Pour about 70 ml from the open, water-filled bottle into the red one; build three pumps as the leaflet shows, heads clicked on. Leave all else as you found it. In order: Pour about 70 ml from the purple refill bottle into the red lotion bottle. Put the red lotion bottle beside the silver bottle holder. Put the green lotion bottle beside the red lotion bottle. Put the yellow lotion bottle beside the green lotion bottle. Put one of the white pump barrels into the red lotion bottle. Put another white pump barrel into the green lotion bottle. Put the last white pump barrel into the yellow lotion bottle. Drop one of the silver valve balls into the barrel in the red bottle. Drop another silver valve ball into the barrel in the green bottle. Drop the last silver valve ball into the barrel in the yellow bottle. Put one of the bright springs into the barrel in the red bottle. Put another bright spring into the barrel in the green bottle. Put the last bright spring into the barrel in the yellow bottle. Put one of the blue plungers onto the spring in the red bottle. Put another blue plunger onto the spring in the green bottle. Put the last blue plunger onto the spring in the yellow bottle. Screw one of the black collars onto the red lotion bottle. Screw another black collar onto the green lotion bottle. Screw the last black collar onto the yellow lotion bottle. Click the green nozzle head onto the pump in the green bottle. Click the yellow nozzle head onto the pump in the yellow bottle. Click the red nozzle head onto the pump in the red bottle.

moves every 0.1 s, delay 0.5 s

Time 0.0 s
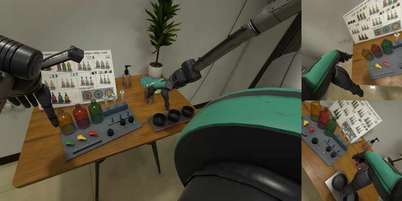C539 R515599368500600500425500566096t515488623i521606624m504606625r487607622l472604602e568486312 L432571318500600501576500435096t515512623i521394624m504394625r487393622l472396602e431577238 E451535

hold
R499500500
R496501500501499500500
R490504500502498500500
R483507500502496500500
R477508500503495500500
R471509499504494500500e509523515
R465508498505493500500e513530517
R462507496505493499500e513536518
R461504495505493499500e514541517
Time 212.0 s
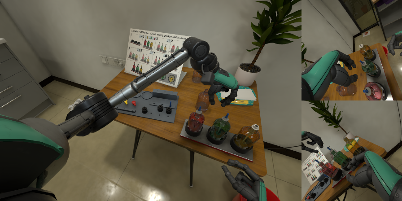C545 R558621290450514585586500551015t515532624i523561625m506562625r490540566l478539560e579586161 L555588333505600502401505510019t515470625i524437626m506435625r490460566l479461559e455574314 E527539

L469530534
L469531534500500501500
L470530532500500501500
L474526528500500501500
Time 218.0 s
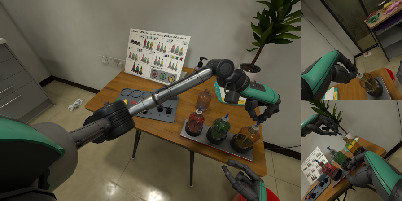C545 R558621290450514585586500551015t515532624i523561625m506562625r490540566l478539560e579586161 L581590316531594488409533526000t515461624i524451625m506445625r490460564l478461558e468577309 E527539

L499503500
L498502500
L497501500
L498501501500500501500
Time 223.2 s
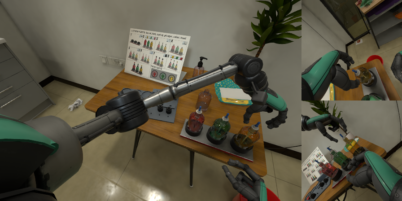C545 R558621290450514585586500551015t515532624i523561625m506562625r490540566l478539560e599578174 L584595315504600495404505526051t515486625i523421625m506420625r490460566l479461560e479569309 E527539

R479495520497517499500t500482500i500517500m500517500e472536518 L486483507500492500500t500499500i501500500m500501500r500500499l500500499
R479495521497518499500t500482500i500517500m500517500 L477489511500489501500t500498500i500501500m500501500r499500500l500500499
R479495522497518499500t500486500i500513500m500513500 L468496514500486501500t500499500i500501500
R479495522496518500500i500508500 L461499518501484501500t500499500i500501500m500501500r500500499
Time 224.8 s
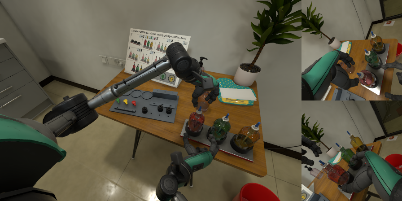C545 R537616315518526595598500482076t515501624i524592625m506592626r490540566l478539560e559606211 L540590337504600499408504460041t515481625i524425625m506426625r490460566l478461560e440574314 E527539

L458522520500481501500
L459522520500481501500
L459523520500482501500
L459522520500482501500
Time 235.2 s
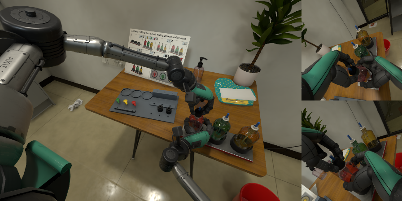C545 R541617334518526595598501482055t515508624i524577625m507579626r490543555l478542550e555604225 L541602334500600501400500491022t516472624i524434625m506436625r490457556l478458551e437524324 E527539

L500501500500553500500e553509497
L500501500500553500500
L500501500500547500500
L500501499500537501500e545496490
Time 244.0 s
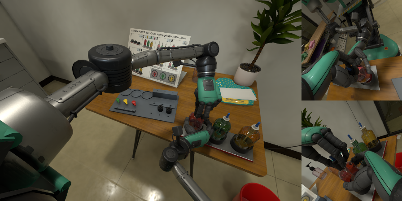C545 R541616334518526595598501482055t515508625i523577625m506579625r490543555l478542550e555604225 L541603334500600499501501600022t515472624i525435626m507435625r490458556l478458551e473542321 E527539

Lt500503500i500498500m500498500
Lt500507500i499492499m500493500r500500503l501502502
Lm500492499r500501504l500501503
Li499496499m500495499r500503505l501502506
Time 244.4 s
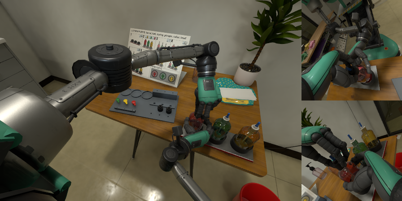C545 R541616334518526595598501482054t515509624i524577625m506579625r490543555l478542550e555604225 L541603334500600499501501600024t515473625i525433626m507434626r490458556l478458551e473542321 E527539

Li499500500m499500500r500501505l500501504
Li500502500m500502500r500500504
Lr500499503l500500502
L500500500500495500500i500501500r500500502
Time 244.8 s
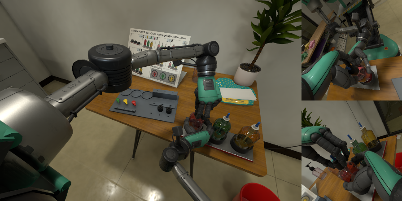C545 R541616334518526595598501482054t515509624i524577625m506579625r490543555l478542550e555604225 L541602334500600499501501600035t515478624i525427626m507428626r490458558l478459552e473542321 E527539

L500500500500485500500r500500502l500500502
L499500500500471500500
L498500500500458500500e453498511
L498500500500451500500l501501501
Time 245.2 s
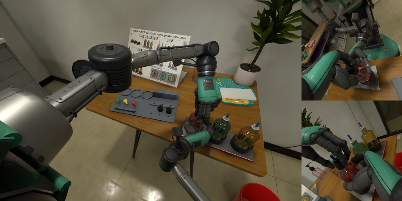C545 R541616334518526595598501482054t515509624i524577625m506579625r490543555l478542550e555604224 L541602334500600499501501600039t515480624i524426626m506426625r490459564l478460557e473542321 E527539

Rt499514499 L498500500499448500500
L498500499499447499500e449490502
L499500499500447499500
L499499499500451499500e468474498
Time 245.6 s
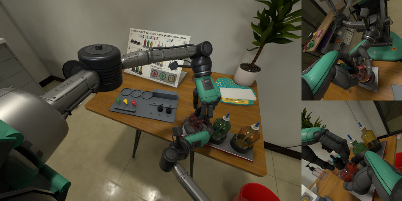C545 R541616334518526595598501482054t515509624i524577625m506579625r490543555l478542550e555604224 L541603334500600499472500596039t515480624i524426626m507426625r490459566l478460559e466543323 E527539

L499499499500458499500
L500499499500464499500e491468497
L500499499500467500500
L500499498500468500500
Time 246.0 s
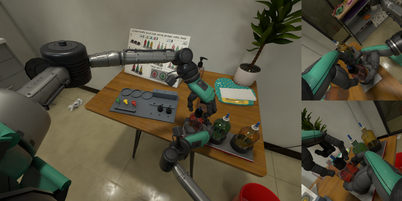C545 R541616334517526595598501482054t515509624i523578625m506579625r490543555l478542550e555604224 L540603334500600499415500552039t515480624i524426626m507426625r490459566l479461560e445540325 E527539

L500500498500468500500
L500500499500466500500e507494500
L500500500500460501500
L501499499500454501500
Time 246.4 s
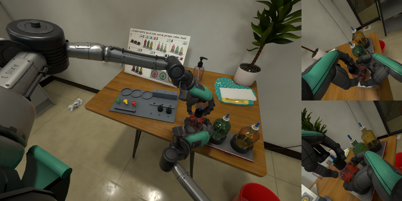C545 R541616334518526595598501482054t515509624i523578625m506579625r490543555l478542550e555604225 L540603334501600500400501496039t515480624i524426626m507426625r490459566l479461560e436529324 E527539

L501500499501449500500e530508504
L501499499501447500500
L501500500501447501500e545506500
L501499500500447502500
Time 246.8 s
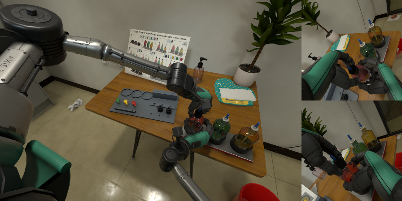C545 R541617334518526595598501482054t515509624i523578625m506579625r490543555l478542550e555604225 L540604334501600500413501451039t515480624i524426626m507426625r490459566l479461560e438523324 E527539

L501500499500447502500e549508493
L501500498500449501500t500497500i500504500m500502500
L501499498500458501500t500495500i500506500m500504500
L500501498500469502500t500495500i500506500
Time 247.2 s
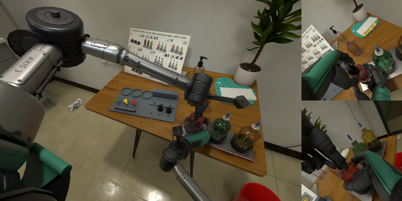C545 R541616334518526595598501482054t515509624i524578626m506579625r490543555l478542550e555604224 L540602333502600501467501406039t515480624i524426626m507426625r490459566l479461560e449525325 E527539

L500500499500482501500t500495500i500506500m500504501
Lt500499500i500506500m500504501
Lt500501500i500506500m500505500
Li500501500m500506500
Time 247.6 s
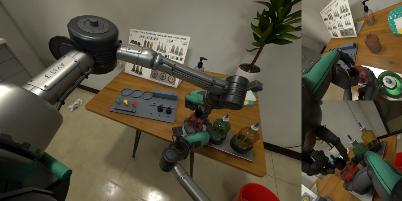C545 R541617334518526595598501482054t515509624i523578626m506579625r490543555l478542550e555604225 L541603334501600501537501407036t515479624i524428626m507427625r490459566l479461560e467529323 E527539

Lm500506500
L500500499499502500500m500506500
L500500499499511500500t501495499i499505499m500502499e494494502
L500500500500522500500t501490498i499507498m499503497r500500498l500499498
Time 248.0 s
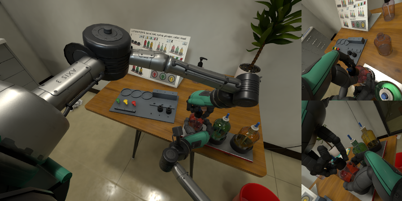C545 R541617334518526595598501482054t515509624i524578626m506579625r490543555l478542550e555604225 L541603333500600501557501418027t515476625i524435626m507432626r490459566l479461560e474533321 E527539

L499500500500535500500t501486497i499509498m499505497r500500497l501500497
L499501500500546500500t500490498i499506498m500504498l501500497e465487508
L499500500500551500500i499506498r500500497l501500497
L498500500499552499500t500489498i499507498r500500497e453489505
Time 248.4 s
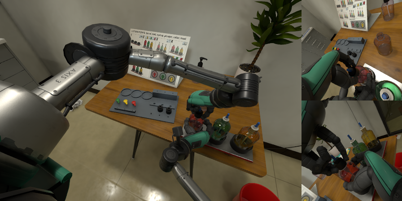C545 R541617334517526595598501482054t515509624i524578626m506579625r490543555l478542550e555604225 L541603333500600501555501416026t515477625i524436626m507437626r490459566l479461560e473533321 E527539

L498500500499553499500t499488497i499508498m500505498l500500498
L498500500499553499500t499487497r500500497l500500498e454495500
L499500501500552499500l500500498
L499501501500550499500r500499497l500499498e473491496
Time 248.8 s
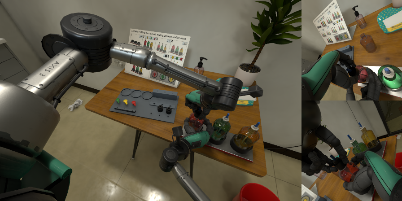C545 R541617334517526595598501482054t515509624i524578626m506579625r490543555l478542550e555604225 L541603333500600501513501401023t516475624i524437626m506438625r490459563l479461557e464528324 E527539

L499500501500543499500l500499498
L499500501499535499500e495487497
Rt502515499 L499501502499530499500i498509497r499499498l500499499
L500500503500529500500e494517502
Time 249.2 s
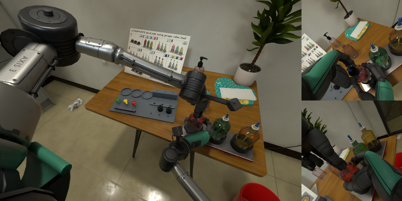C545 R541616334517526595598501482054t514509624i524577625m506579625r490543555l478542550e555604225 L540603333500600501442501419022t516475624i524437626m507438625r491460560l479461554e446524325 E527539

L500500503500531500500e492537504
L499500502499532500500e494545503
L499500502499535500500e504542502
L499500501499542500500
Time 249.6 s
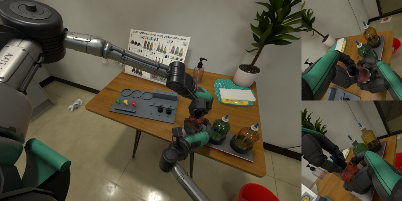C545 R541617334518526595598500482054t514509624i524577625m506579625r490543555l478542550e555604225 L541604333501600500404501473022t515474624i524436626m507437625r491459557l479460552e439521324 E527539

L500500501500549500500
L501500501499552500500
L501500501499553500500e552509498
L500500501499553500500
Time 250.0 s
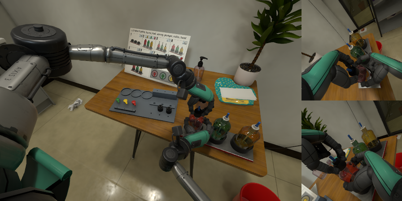C545 R541616334518526595598500482054t514508624i524577625m506579625r490543555l478542550e555604225 L541603333501600500401500517022t515474624i524436626m507437625r490458556l478459551e437531325 E527539

L500499500500550500500
L500499500500540501500e548496489
L500499500500528501500
L500499501500515501500t499490498i499510498r500499500l500499500
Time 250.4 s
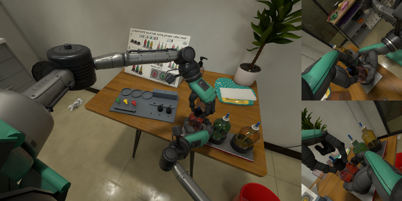C545 R541616334518526595598500482054t515508624i524577625m506579625r490543555l478542550e555604225 L541603334501600499435501576022t515474624i524436626m507437625r490458556l478459551e448543325 E527539

L499500500
Lt496490498i498512497m500505499
hold
hold
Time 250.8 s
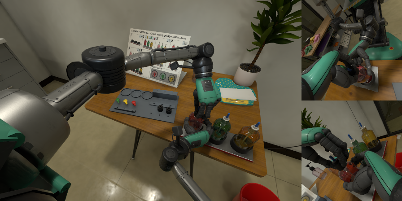C545 R541617334518526595598501482055t515508624i524577626m506578625r490544555l478542551e555604225 L541603334501600499493501600020t516472624i524437626m507437625r490458556l479459551e469544322 E527539

Lt497493498i499508498m500503499
Lt499498500i500502500m500501500
L499499501t500501500i500499500m500499500
Lt500502500i500499500m500499500
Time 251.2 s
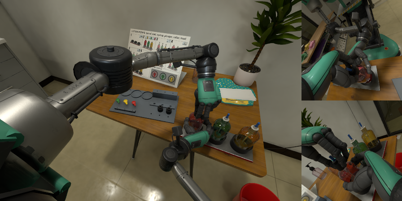C545 R541617334518526595598500481055t515508624i524577626m506578625r490544555l478542551e555604225 L541603334500600498501502600022t517473625i524436626m506437625r490457556l478458551e474543321 E527539

Li500499499m500498499
Lt500503500i500499499m500498499
Lt500506500i499493499m500493499r500501502l500501501
Lt499506500i499491499m500490500r500500504l500502505
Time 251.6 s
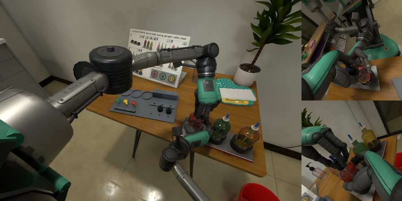C545 R541617334518526595598500481055t515508624i524577626m506578625r490544555l478542551e555604225 L541603334500600499501501600023t517474625i524435627m506437626r490457556l478458551e473543321 E527539

Lt499503500i499494499m500491500r500501503l500501503
Lt499500500i500499500m500497500r500502506l501502503
Li500502500m500501500r500502505l501502503
Lt499500500r500501505
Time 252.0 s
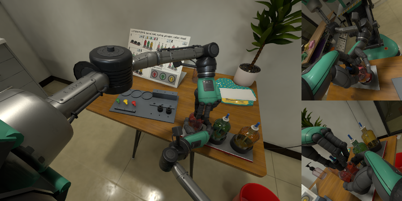C545 R541617334518526595598501482054t515508624i524577625m506578625r490544555l478542551e555604225 L541603334500600499501501600030t517477625i524431626m506433625r490457556l478458551e474543321 E527539

L500500499500497500500t499500500r500500502l500500502
L500500500500488500500r500500502l500500501
L500500500500477500500l500500501e474498508
L499500500500465500500l500500501
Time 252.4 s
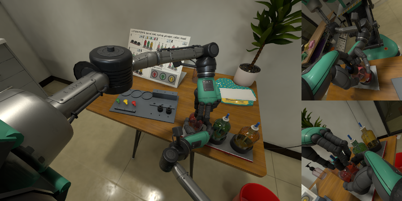C545 R541617334518526595598501482054t515509624i523577625m506578625r490544555l478542551e555604225 L541603334500600499501501600041t516480625i523424626m506424625r490459562l479461556e474543321 E527539

L498500500500456500500
L498500500500452500500e446496507
L499499500500454499500t500496500i500504500m500504500
L499499499499462499500t500494500i500505500m500505500
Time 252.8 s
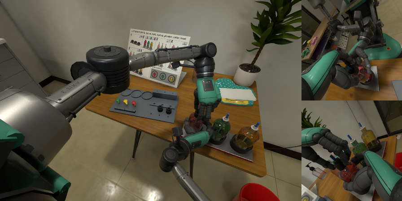C545 R541617334518526595598501482054t515509624i523577625m506578625r490544555l478542551e555604225 L541603334500600499490501599040t515480625i523426626m506426625r490460566l479462558e471543321 E527539

L500499499499473499500i500505500m500505500
L500499499500487499500t500495500m500505500
Lt500495500i501500500m500505500
Lt500495500i500499500m500505500
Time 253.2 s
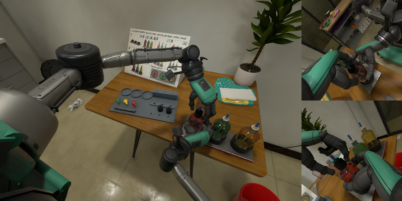C545 R541616334518526595598501482054t515509624i523577625m506579625r490544555l478542551e555604224 L541603334499600500434500576039t515480625i523426626m506426625r490460566l478461559e454542325 E527539

L500500500500500500500t500495500m500501500
Lt500497499i500503499m500502499
L500500500500502500500t500494498i500506499m500504498r500500498l501499499e502497500
L500500500500511500500t501490496i499507498m500507497r500500497l501499497e510500501
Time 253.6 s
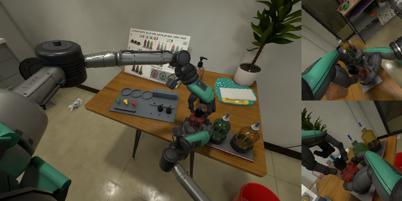C545 R541616334518526595598501482054t515509624i523577625m506579625r490544555l478542551e555604225 L541603334501600499414501551027t515473625i523430626m506433625r490460566l478461559e442540325 E527539

L500499500500520500500t500492497i499505499m500505498r500500497
L501500500500524500500t500492498r500500497l501500497
L501499500500522500500t498492498r500500497
L500499499500513500500m500503499r500500497l500500498
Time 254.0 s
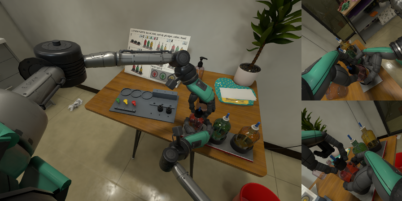C545 R541616334518526595598501482054t515509624i523577625m506579625r490544555l478542551e555604225 L541603334501600499414501551024t515471625i524430625m506433626r490460566l478461559e442540325 E527539

Li500506499r500500497l500500498
Lt498491498i500507499m500503499l500499498
Lt498490497i500508498m500504499r500499497l500499498
L500500500t497490497
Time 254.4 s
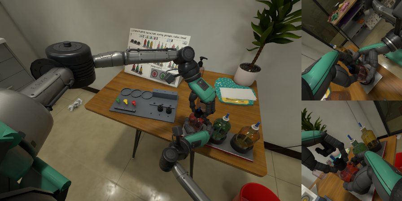C545 R541616334518526595598501482054t515509624i524577625m506578625r490544555l478542551e555604224 L541603334501600499431501572022t517470624i523431625m506435625r490460562l479461556e448541325 E527539

L500500500500503500500i499508498l500499499
L500500500500511500500r500499499l500499499
L500500500500518500500e520499498
L500500500500522500500
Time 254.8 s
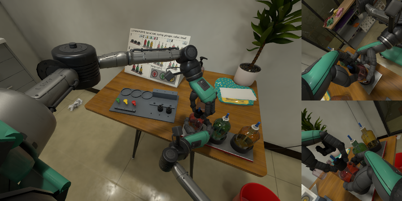C545 R541616334518526595598500481054t515509624i524577625m506578625r490544555l478542551e555604225 L541603334501600499436502577021t517469624i524430626m506436624r490460559l479460553e451542325 E527539

L500499500501520501500t495490497r499499499
L499500499500512501500i500509498m500502499
Lt498492498m500501500r500499499
Rm500496500 L499500500500501500500t499492498
